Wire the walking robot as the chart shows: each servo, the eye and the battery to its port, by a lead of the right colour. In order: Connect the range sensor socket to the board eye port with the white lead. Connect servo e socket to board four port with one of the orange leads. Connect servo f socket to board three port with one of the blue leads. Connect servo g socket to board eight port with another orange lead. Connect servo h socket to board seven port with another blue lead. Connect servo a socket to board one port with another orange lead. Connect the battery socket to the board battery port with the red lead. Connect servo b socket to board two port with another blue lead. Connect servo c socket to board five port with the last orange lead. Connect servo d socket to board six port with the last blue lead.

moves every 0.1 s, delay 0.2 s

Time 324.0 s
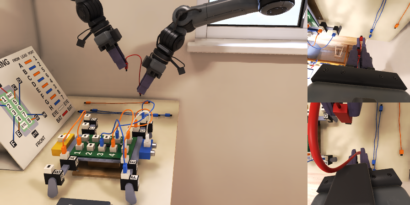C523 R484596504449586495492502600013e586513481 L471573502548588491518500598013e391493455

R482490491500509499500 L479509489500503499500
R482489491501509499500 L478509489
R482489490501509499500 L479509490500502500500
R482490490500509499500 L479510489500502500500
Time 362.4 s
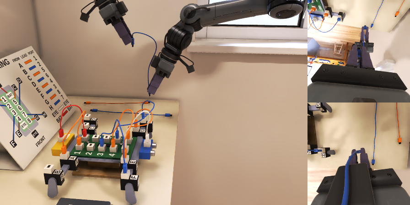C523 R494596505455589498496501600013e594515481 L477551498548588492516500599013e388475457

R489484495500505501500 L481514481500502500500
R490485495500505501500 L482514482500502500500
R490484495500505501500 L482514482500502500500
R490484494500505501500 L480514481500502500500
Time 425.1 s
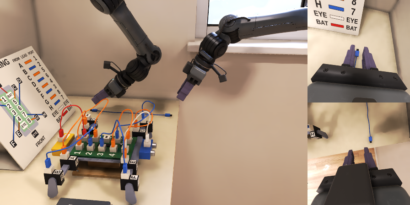C523 R521602505451587506512500599031e622525469 L438615529419558509512501599024e461513500

hold
hold
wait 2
R500500499 L500501499e503498501
hold
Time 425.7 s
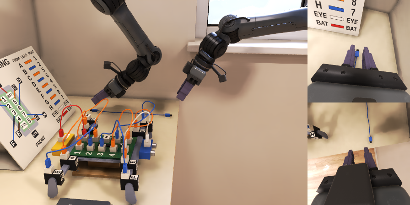C523 R521602505451587506512500599031e622525469 L438615529419557509512501599024e462514500

hold
hold
L498501500500500501500
L497502500500500502500
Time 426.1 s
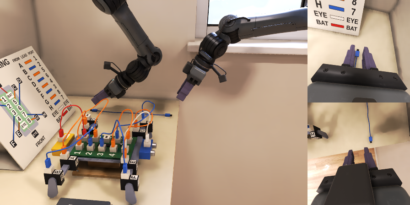C523 R521602504451587506512500599031e622525469 L438615529419558509512501599024e462513500

L497504500500501504500
L497506501501501505500
L498508501501501505500
L498509501501501505500
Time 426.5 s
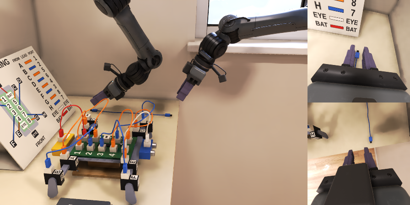C523 R521602505451587506512500599031e622525469 L437617529416554510512501599024e465515499

L500511501
L501512500500501502500
L500509500
L500507500
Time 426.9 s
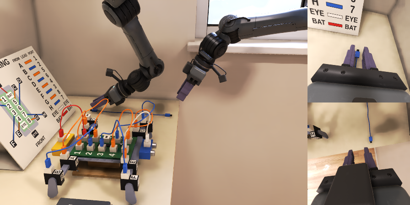C523 R521602504451587506512500599031e622525469 L436621529414549511513501599024e473522494

L499504501e501506495
L500503501
hold
L500500500
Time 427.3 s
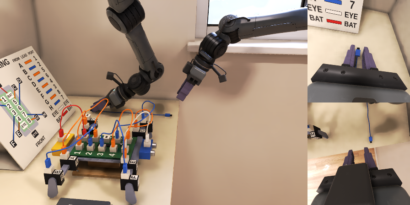C523 R521602504451587506512500599031e622525469 L436624529413548511514501599024e476526490

hold
hold
L500500500500500500476
hold
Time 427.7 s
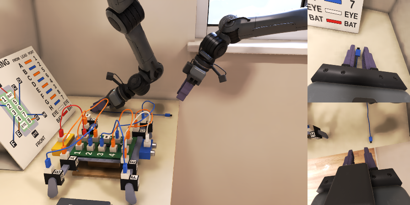C523 R521602504451587506512500599031e622525469 L436624529413548512514501599024e476527490

hold
hold
hold
hold
hold
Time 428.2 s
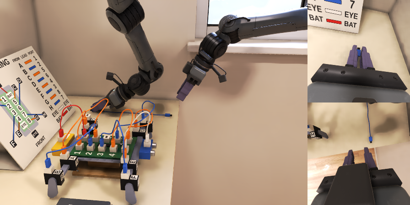C523 R521602504451587506512500599031e622525469 L436624529413548512514501599013e476527490

hold
L500498499
L501494499500500498500
L500489500499500495500
L499486500499499493500
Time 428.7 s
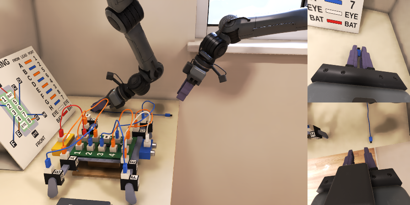C523 R521602504451587506512500599031e622525469 L436623529413549512514501599013e475526490

L500487499499499492500
L502489498498500491500
L503491498498500490500
L503493499499499490500
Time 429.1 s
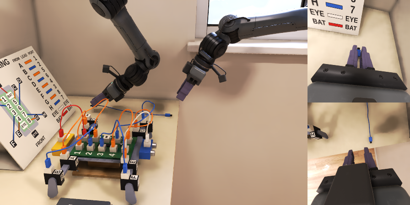C523 R521602504451587506512500599031e622525469 L437618529419558511514501599013e462516498

L502494499499499490500
L502495498499500490500
L502495498499500490500
L503495499498500490500
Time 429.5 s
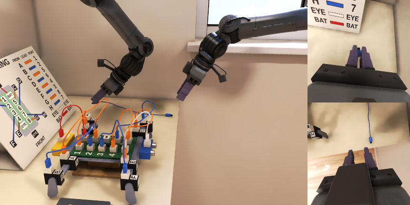C523 R521602504451587506512500599031e622525469 L438615528429570509513500599013e450508501

L502496499498500490500
L502496500499500490500
L503496500499500490500
L504496499498500490500
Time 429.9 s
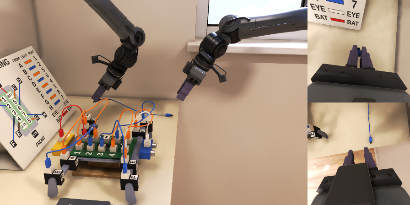C523 R521602505451587506512500599031e622525469 L439613527440580508514500599013e438501501

L504496499498500490500
L503496499499500490500
L503496499499499490500
L503495499499499490500
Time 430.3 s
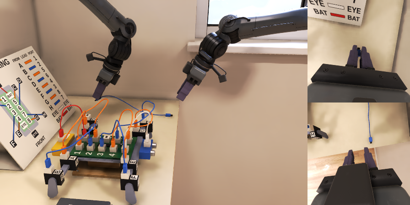C523 R521602504451587506512500599031e622525469 L441611527453588506514501599013e429496498

L503495498499500490500
L503495497498500490500
L503496498498500490500
L504496499499500490500
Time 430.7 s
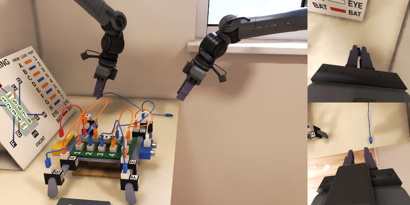C523 R521602504451587506512500599031e622525469 L442609526466594504513500599013e420493494

L504496498499500490500
L504495498499500490500
L504495499499500490500
L504495498499500490500
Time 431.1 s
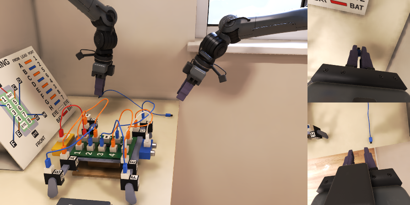C523 R521602504451587506512500599031e622525469 L444607525481598502513500599013e413490489

L504496498499500490500
L504495498498500490500
L505494497498500490500
L506494497499499490500
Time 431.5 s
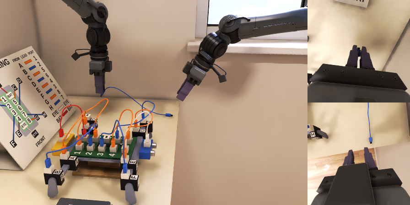C523 R521602504451587506512500599031e622525469 L446605525496600500513500599013e408488484

L506494496499499490500
L506492496499500490500
L506491496499500490500
L506490495498500490500
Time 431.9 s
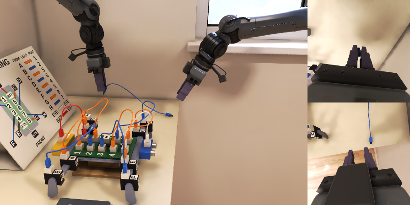C523 R521602504451587506512500599031e622525469 L448601523511599499512500599013e403486480

L509488495498500490500
L511485495499500490500
L514484494499500490500
L516482494499500490500
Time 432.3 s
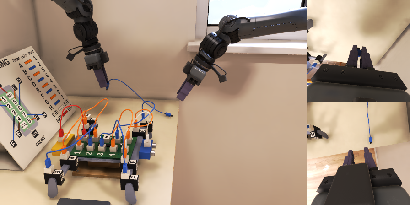C523 R521602504451587506512500599031e622525469 L452596521526597497513500599013e400485476

L517480493498500490500
L518479492498500490500
L517479493499500491500
L517480493499500493500
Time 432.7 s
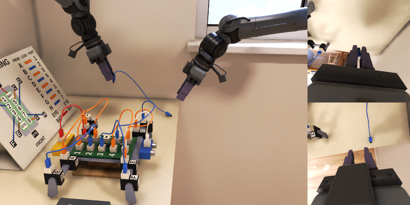C523 R521602504451587506512500599031e622525469 L459588518540592495513500599013e397483471

L516480493
L516479494500500499500
L517479494
L518478493
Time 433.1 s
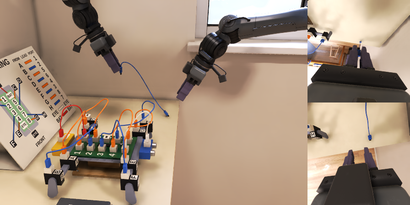C523 R521602504451587506512500599031e622525469 L466579515547588494512500599013e394481468

L518477494e499491501
L517476494
L517475495
L517476494
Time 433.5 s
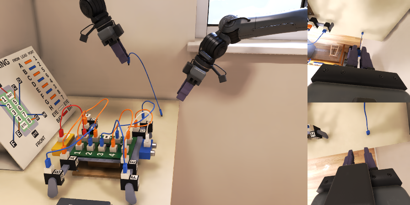C523 R521602504451587506512500599031e622525469 L474569513547588494512500599013e393478467

L516477495
L514478495
L513477496
L512475496
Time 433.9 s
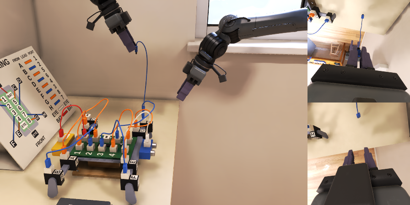C523 R521602504451587506512500599031e622525469 L481558510547588494512500599013e393475468

L511477495
L509480496
L506486497
L503491498
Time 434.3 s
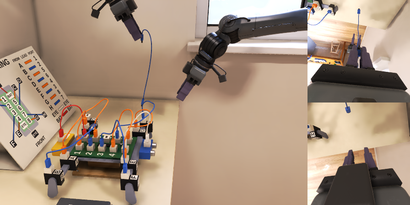C523 R521602504451587506512500599031e622525469 L486548508547588494512500599013e394473469

hold
L500499500
hold
hold
